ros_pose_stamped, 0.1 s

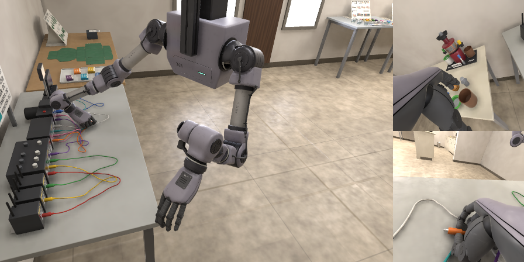R 253 -595 -1, -30 -17 -94, -33 94 -7, 0, tips 16 38 107, 22 60 109, 5 45 65, -12 42 58, -28 39 52. L 521 321 263, 0 0 -100, -100 0 0, 96, tips 15 12 123, 26 -106 124, 5 -106 125, -16 -106 122, -40 -102 103. Base. Camera 906 663 897, -66 -49 -57, -63 77 6
right_pose: {position: {x: 0.2531, y: -0.5947, z: -0.0011}, orientation: {x: 0.157, y: -0.972, z: 0.061, w: 0.165}}
right_gripper: {position: 0.0000}
right_thumb: {thumb_x: 0.0164, thumb_y: 0.0378, thumb_z: 0.1072}
right_index: {index_x: 0.0220, index_y: 0.0595, index_z: 0.1088}
right_middle: {middle_x: 0.0050, middle_y: 0.0448, middle_z: 0.0649}
right_ring: {ring_x: -0.0117, ring_y: 0.0424, ring_z: 0.0577}
right_little: {little_x: -0.0276, little_y: 0.0394, little_z: 0.0525}
left_pose: {position: {x: 0.5214, y: 0.3213, z: 0.2629}, orientation: {x: -0.707, y: 0.707, z: 0.000, w: 0.000}}
left_gripper: {position: 0.0960}
left_thumb: {thumb_x: 0.0151, thumb_y: 0.0120, thumb_z: 0.1231}
left_index: {index_x: 0.0259, index_y: -0.1055, index_z: 0.1244}
left_middle: {middle_x: 0.0050, middle_y: -0.1063, middle_z: 0.1253}
left_ring: {ring_x: -0.0161, ring_y: -0.1063, ring_z: 0.1217}
left_little: {little_x: -0.0397, little_y: -0.1021, little_z: 0.1031}
base: {forward: 0.0000, left: 0.0000, turn_left: 0.000}

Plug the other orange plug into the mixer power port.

right_pose: {position: {x: 0.2527, y: -0.5936, z: -0.0039}, orientation: {x: 0.157, y: -0.972, z: 0.061, w: 0.165}}
right_thumb: {thumb_x: 0.0160, thumb_y: 0.0395, thumb_z: 0.1069}
right_index: {index_x: 0.0220, index_y: 0.0565, index_z: 0.1076}
right_middle: {middle_x: 0.0050, middle_y: 0.0449, middle_z: 0.0649}
right_ring: {ring_x: -0.0116, ring_y: 0.0424, ring_z: 0.0575}
right_little: {little_x: -0.0273, little_y: 0.0395, little_z: 0.0524}
left_pose: {position: {x: 0.5212, y: 0.3217, z: 0.2628}, orientation: {x: -0.707, y: 0.707, z: 0.000, w: 0.000}}
left_thumb: {thumb_x: 0.0150, thumb_y: 0.0120, thumb_z: 0.1231}
left_index: {index_x: 0.0259, index_y: -0.1054, index_z: 0.1244}
left_middle: {middle_x: 0.0050, middle_y: -0.1062, middle_z: 0.1253}
left_little: {little_x: -0.0397, little_y: -0.1020, little_z: 0.1032}
